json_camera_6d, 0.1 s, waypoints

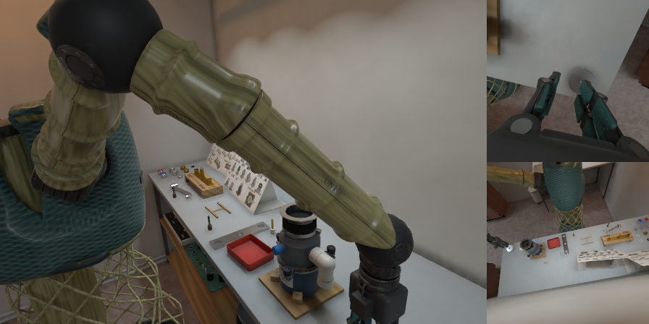R 245 344 536, 7 94 33, 47 26 -84, 38. Base. Camera 667, -7 -95 -32
{"arm": {"position": [0.245, 0.344, 0.536], "rotation": [0.879, -0.215, 0.427, 0.472, 0.260, -0.842], "gripper": 0.038}, "base": [0.000, 0.000, 0.000]}

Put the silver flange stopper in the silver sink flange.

{"arm": {"position": [0.257, 0.404, 0.502], "rotation": [0.879, -0.217, 0.425, 0.472, 0.258, -0.843], "gripper": 0.038}, "base": [0.000, 0.000, 0.000]}
